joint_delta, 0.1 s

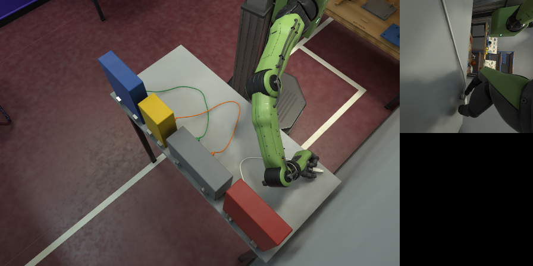R joints -41 100 53 90 -6, 409 -547 17, 73 28 -62, -37 93 -2, 16, tips 15 25 125, 15 68 126, 7 43 74, -10 40 66. Torso joints 489. Camera 293 -1042 1029, -27 34 -90, 82 57 -3

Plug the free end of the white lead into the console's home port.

R498499501496497499t500500500i500500500m500500500r500500499
